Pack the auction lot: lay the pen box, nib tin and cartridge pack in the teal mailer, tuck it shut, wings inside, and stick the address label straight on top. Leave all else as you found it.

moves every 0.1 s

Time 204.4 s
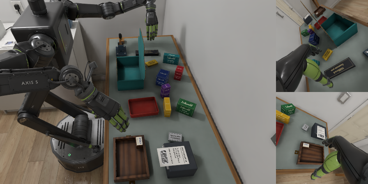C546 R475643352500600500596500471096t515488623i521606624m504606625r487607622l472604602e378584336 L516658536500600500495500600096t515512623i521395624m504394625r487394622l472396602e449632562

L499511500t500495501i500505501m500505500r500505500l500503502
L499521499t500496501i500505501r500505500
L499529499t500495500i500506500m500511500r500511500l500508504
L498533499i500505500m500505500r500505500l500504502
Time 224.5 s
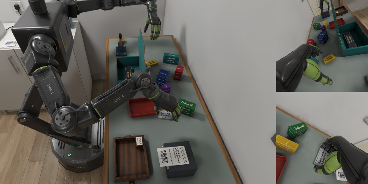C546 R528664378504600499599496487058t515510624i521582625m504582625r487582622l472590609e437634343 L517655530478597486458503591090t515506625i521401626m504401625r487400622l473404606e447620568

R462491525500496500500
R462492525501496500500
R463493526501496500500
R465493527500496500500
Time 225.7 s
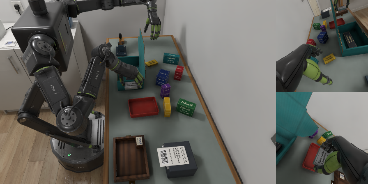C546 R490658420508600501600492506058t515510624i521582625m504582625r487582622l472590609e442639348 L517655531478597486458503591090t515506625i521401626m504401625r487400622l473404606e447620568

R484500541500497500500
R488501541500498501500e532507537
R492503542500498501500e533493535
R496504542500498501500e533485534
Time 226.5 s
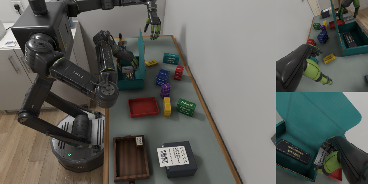C546 R485664455505600500599495510058t515510624i521582625m504582625r487582622l472590609e467638379 L517655531478597486458503591090t515506625i521401626m504401625r487400622l473404606e447619568

R502526521500500502500e502512518
R503530514
R504531508501500501500
R503528504
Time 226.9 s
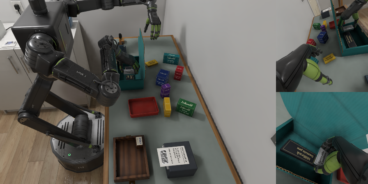C546 R487677463503600500599497510058t515510624i521582625m504582625r487582622l472590609e467644385 L517655531478597486458503591090t515506625i521401626m504401625r487400622l473404606e447619569

R502520501500500501500
R501512500
R500505500
hold
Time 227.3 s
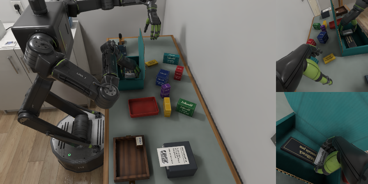C546 R488684463502600500599498510058t515510624i521582625m504582625r487582622l472590609e465647385 L517655531478597486458503591090t515506625i521401626m504401625r487400622l473404606e447619569

hold
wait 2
R500499498
hold
R499499498
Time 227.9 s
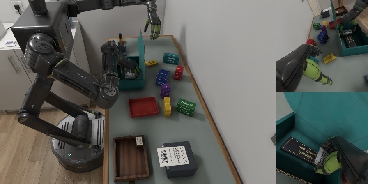C546 R488684463502600500599498510058t515510624i521582625m504582625r487582622l472590609e465647384 L517655531478597486458503591090t515506625i521401626m504401625r487400622l473404606e447619568

hold
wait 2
R499500500
R499502500
R500505499
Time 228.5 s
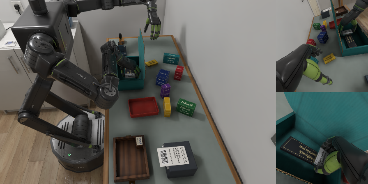C546 R488684463502600500599498510058t515510624i521582625m504582625r487582622l472590609e465647384 L517655531478597486458503591090t515506625i521401626m504401625r487400622l473404606e447619568

R500507499
R499507499
R499506500
R499504500
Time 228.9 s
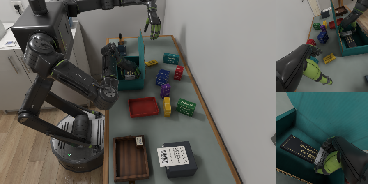C546 R488688463502600500599498510058t515510624i521582625m504582625r487582622l472590609e464648384 L517655531478597486458503591090t515506625i521401626m504401625r487400622l473404606e447619568

R499502500
Re502497499
hold
hold
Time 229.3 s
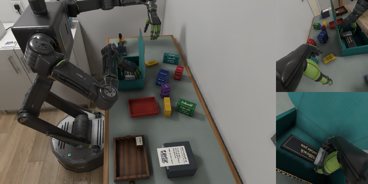C546 R488688463502600500599498510057t515510624i521582625m504582625r487582622l472590609e464648384 L517655531478597486458503591090t515506625i521401626m504401625r487400622l473404606e447619568

hold
Rt500507500i500496500m500498500r500499500
Rt500501500i500500501m500499500r500499500
Rt500498500i500502500m500502500r500502500l500502499
Rt500496500i500504500m500504500r500505500l500504498
Rt500493500i500507499m500508500r500509500l500506498
Rt500494500l499504499
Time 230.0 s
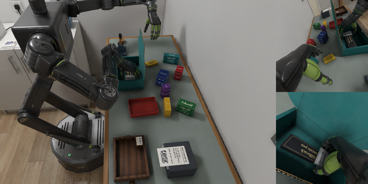C546 R488689463502600500599498510069t515504624i521588625m504588625r487589622l473592608e464648384 L517655531478597486458503591090t515506625i521401626m504401625r487400622l473404606e447619568

Rt500497500m500504500r500504500l499501500
Ri500501500
Rt500501500
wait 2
R498494499
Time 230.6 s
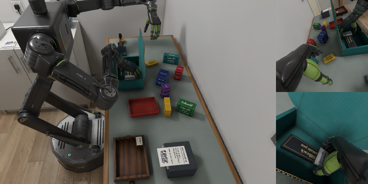C546 R488688463502600500599498510073t515503624i521590625m504591625r487591622l472592608e464648384 L517655531478597486458503591090t515506625i521401626m504401625r487400622l473404606e447619568

R498486498500500499500
R497475497
R496467496500500499500
R495463494501500498500
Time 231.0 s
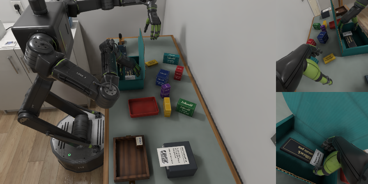C546 R487679463503600500599497510072t515503624i521590625m504591625r487591622l472592608e466645384 L517655531478597486458503591090t515506625i521401626m504401625r487400622l473404606e447619568

R494463491501500497500e507483496
R494465485500500496500
R494467479500500495500e503476483
R493472472500500494500e498472473
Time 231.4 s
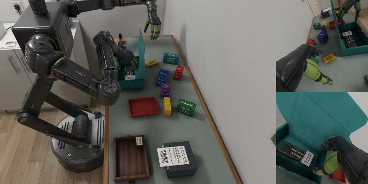C546 R485664457509600501599491510072t515503624i521590625m504591625r487591622l472592608e468636380 L517655531478597486458503591090t515506625i521401626m504401625r487400622l473404606e447619568

R493476467500499494500
R494480464501499494500
R496487472501500495500
R498494488500500498500
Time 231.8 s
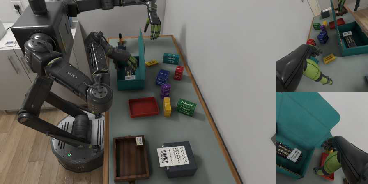C546 R483655443518598502598481510072t515503624i521590625m504591625r487591622l472592608e463629366 L517655531478597486458503591090t515506625i521401626m504401625r487400622l473404606e447619568

hold
hold
hold
hold
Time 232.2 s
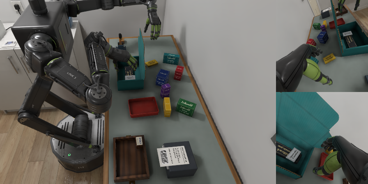C546 R483655443518598502598482511072t515503624i521590625m504591625r487591622l472592608e463629365 L517655531478597486458503591090t515506625i521401626m504401625r487400622l473404606e447619568

R499499499
Lm500501500
Lt500502499i498498499m500514498r500507500l499498499
Lt500504499i496496499m501541483r500535493l501517504
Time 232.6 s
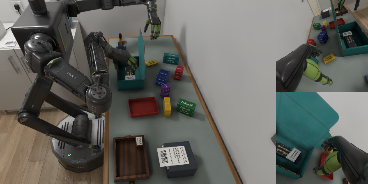C546 R483655443518598502598482511072t515503624i521590625m504591625r487591622l472592608e463629365 L517655531478597486458503591087t515506624i520400626m504410624r487405622l473405607e447619568

Lt500506499i495494498m502551461r502555470l505547493
Lm502537455r503549453l507556466
Li498498499m502516467r503524453l505538451
Ll501509462
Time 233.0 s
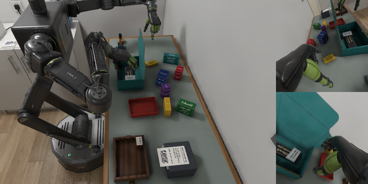C546 R483655443518598502598482511072t515503624i521590625m504591625r487591622l472592608e463629365 L517655531478597486458503591071t515512623i516396624m506456578r490460572l479464570e447619568

Lt500501500m500501495r500500490l499498485
Lm500500498l500499496
Lr500500499l501500498
R499499498 L499499499t500499500i499501500l500499497
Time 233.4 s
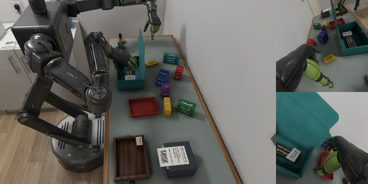C546 R483655443518598502598482511072t515503624i521590625m504591625r487591622l472592608e463629365 L517655531478597486458503591071t515512623i515396624m506456575r490460567l479462562e447619568

R502498492500498500500 L500503495t500494502i499505502m500500499r500500498l500499497
R506497483500497501500 L501508489t500496501i500504501r500500499
R511495469500495502500 L504517480501501500500t500493501i500503500
R515494458500492502500 L507524474501502501500t500496501i501500500
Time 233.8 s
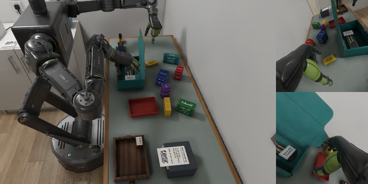C546 R487654433516599502597484517072t515503624i521590625m504591625r487591622l472592608e455627355 L519661525477597487459503591062t515506624i515402626m506456574r490460566l479461559e448621566

R518495453500490502500 L508528471501502501500t500491502i500506502m500500499r500500499l500500499
R521496454500489501500 L507529472501501501500t500491500i500509500m500500501r500500501l501500500e513509479
R528498459501488500500 L505533473501501500500t500491499i500510499m500500501r500500501
R533501465501486499500 L504535476501501500500t500494499l500500501
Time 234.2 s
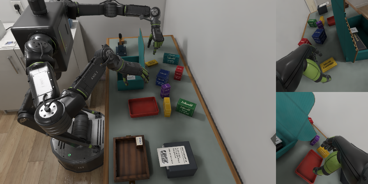C546 R498653414514599505593485534072t515503624i521590625m504591625r487591622l472592608e433620337 L522675513476596489461500592046t515495625i515412626m506456574r490460566l479461559e454626557

R535503471501486498500 L502535481t500499499i500497499
R533504475501487498500 L501530484t500494500i500505500m500500499r500500499l500500499
R524502483500490498500 L500521490t500497500i500505500m500500499r499500500l501500500
R514500490500494498500 L499512495t500496500m500501500r499500500
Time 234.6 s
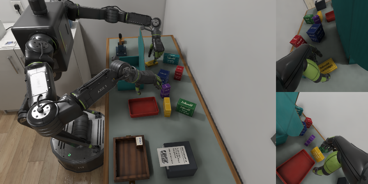C546 R511655404514599509585483549072t515503624i521590625m504591625r487591622l472592608e429618335 L523687506475596489461500592040t515491625i515416625m506456574r490460566l479461559e455632550

R506499497 L498505499t500495500i500505500m500501500r500500499
Lt500499500i500501500m500500501r501500500
hold
Li500498500
hold
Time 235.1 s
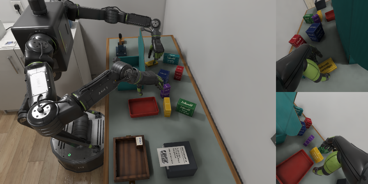C546 R512655404515598509585482550072t515503624i521590625m504591625r487591622l472592608e429618335 L523688506475596489461500592038t515490625i515417625m506456575r491460566l479461560e455633550

Lr499500500
R498499502
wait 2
R499499502
hold
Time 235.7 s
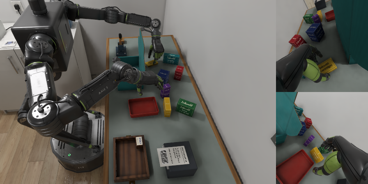C546 R512655404515598509585482550072t515503624i521590625m504591625r487591622l472592608e429619335 L523688506475596489461500592038t515490625i515417625m506456575r490460566l479461560e455633550

hold
L498501501
L498503501
L498507501
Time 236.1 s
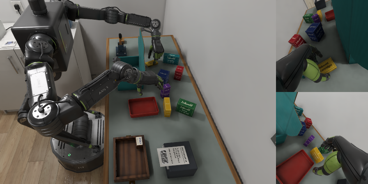C546 R512655404515598509585482550072t515503624i521590625m504591625r487591622l472592608e429619335 L522689506475596489461500592038t515490625i515417625m506456575r490460566l479461560e455634550

L498511500
L498511500
L499509501
L499505501
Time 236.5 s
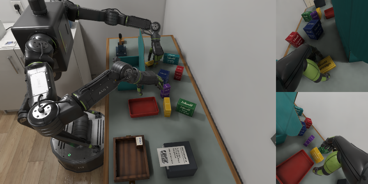C546 R512655404515598509585482550072t515503624i521590625m504591625r487591622l472592608e429619335 L522694506475596489461500592038t515490625i515417625m506456575r490460566l479461560e455636548

L498503500
hold
hold
Lt500495500i500505500
L499500501
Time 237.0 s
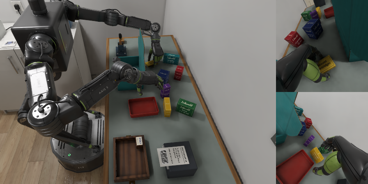C546 R512655404515598509585482550072t515503624i521590625m504591625r487591622l472592608e429619335 L522694506475596490461500592038t515490624i515418625m506456575r490460566l479461560e455636548

R499498501 Li500505500
Li500505500
Lt500496500i500505500
Lt500496500i500505500
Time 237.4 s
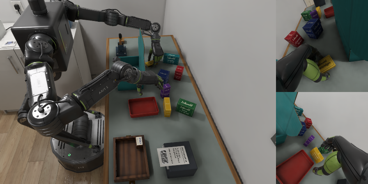C546 R512655404515598509585482550072t515503624i521590625m504591625r487591622l472592608e429619335 L522694506475596490461500592033t515488625i515424625m506456575r490460566l479461560e455636548

Lt500495500i500505500
Li500505500
Lt500495500i500505500
Lt499495500i499505500
Li500503499m500500499
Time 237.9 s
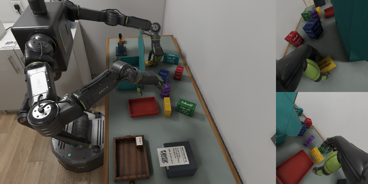C546 R512655404515598509585482550072t515503624i521590625m504591625r487591622l472592608e429619335 L522694506475596490461500592028t516486625i515429626m506456575r490460566l479461560e455636548

L498499501t500491499i501507498m500500497r500499498l500500498
L498494503t501487498i502511497r500500497l500500497
L498486504m500500497
L497474508t500491499i500508499m500500497r500500497l501500497e498487513
